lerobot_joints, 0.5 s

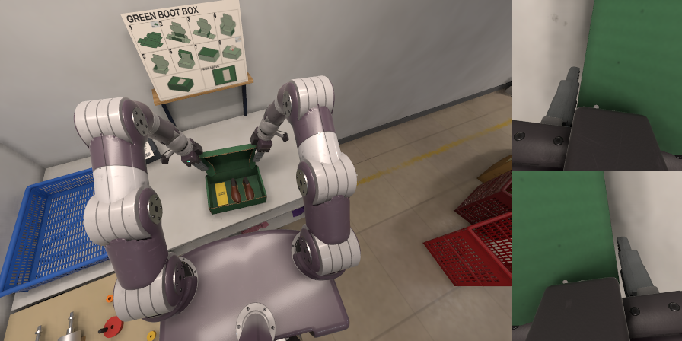R joints -1 42 8 92 30 39 -116, 511 -111 180, 3 32 -95, 100 4 4, 47. L joints 0 42 6 98 33 35 -115, 504 116 181, 5 -31 -95, -100 -5 -4, 40. Torso joints 776. Base. Head -11 57. Camera 12 -14 838, 53 -11 -84, -20 -98 0
{"right_j1.pos": -1.0, "right_j2.pos": 42.4, "right_j3.pos": 8.3, "right_j4.pos": 92.5, "right_j5.pos": 30.4, "right_j6.pos": 38.6, "right_j7.pos": -116.1, "right_grip.pos": 50, "left_j1.pos": -0.4, "left_j2.pos": 41.9, "left_j3.pos": 6.2, "left_j4.pos": 97.5, "left_j5.pos": 32.8, "left_j6.pos": 35.4, "left_j7.pos": -114.6, "left_grip.pos": 42, "t1.pos": 775.7, "forward.pos": 0.0, "left.pos": 0.0, "turn_left.pos": 0.0, "pan.pos": -11.4, "tilt.pos": 57.2}

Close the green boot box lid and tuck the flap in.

{"right_j1.pos": 1.5, "right_j2.pos": 42.1, "right_j3.pos": 8.4, "right_j4.pos": 92.4, "right_j5.pos": 30.1, "right_j6.pos": 39.2, "right_j7.pos": -117.9, "right_grip.pos": 100, "left_j1.pos": 2.1, "left_j2.pos": 41.3, "left_j3.pos": 6.3, "left_j4.pos": 97.7, "left_j5.pos": 32.2, "left_j6.pos": 36.0, "left_j7.pos": -116.5, "left_grip.pos": 100, "t1.pos": 775.7, "forward.pos": 0.0, "left.pos": 0.0, "turn_left.pos": 0.0, "pan.pos": -11.5, "tilt.pos": 57.2}
